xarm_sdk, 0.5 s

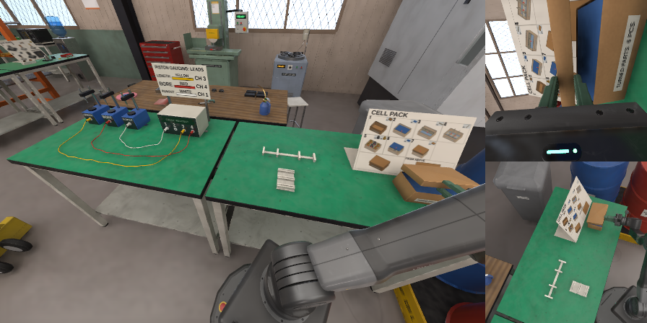R 652 -329 120, 88 44 -19, -16 -12 -98, 25. Base. Camera -102 48 602, 59 44 -68, 60 -80 0
arm.set_servo_cartesian([652.4, -329.4, 119.9, -101.1, -2.1, -63.2])
arm.set_gripper_position(193)
base.move(0.0, 0.0, 0.0)

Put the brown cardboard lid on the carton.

arm.set_servo_cartesian([653.7, -330.7, 103.0, -100.6, -1.9, -63.2])
arm.set_gripper_position(0)
base.move(0.2, -0.1, 0.0)
